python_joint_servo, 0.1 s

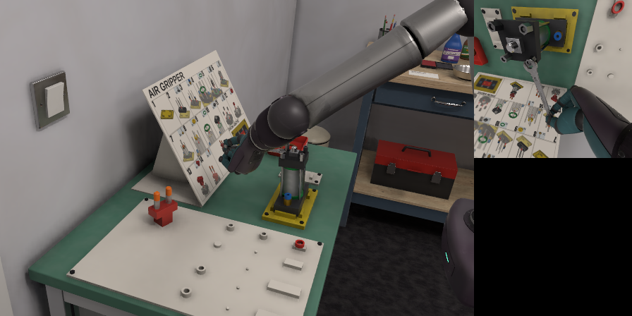R joints -9 29 11 98 112 -42 101, 640 25 153, 83 -55 -13, -9 9 -99, 0, tips 17 42 124, 17 54 125, 6 45 63, -10 43 56, -22 42 51. Torso joints 632. Base. Camera 344 881 588, 27 -85 -46, -94 -33 6
arm.servo_j([-0.166, 0.501, 0.195, 1.709, 1.958, -0.739, 1.757])
arm.gripper.move(0.000)
arm.move_thumb(0.017, 0.042, 0.124)
arm.move_index(0.017, 0.054, 0.125)
arm.move_middle(0.006, 0.045, 0.063)
arm.move_ring(-0.010, 0.043, 0.056)
arm.move_little(-0.022, 0.042, 0.051)
torso.move(0.632)
base.move(0.000, 0.000, 0.000)

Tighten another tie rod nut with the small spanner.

arm.servo_j([-0.142, 0.426, 0.220, 1.829, 1.877, -0.566, 1.692])
arm.move_thumb(0.016, 0.053, 0.120)
arm.move_index(0.018, 0.042, 0.121)
arm.move_ring(-0.011, 0.043, 0.056)
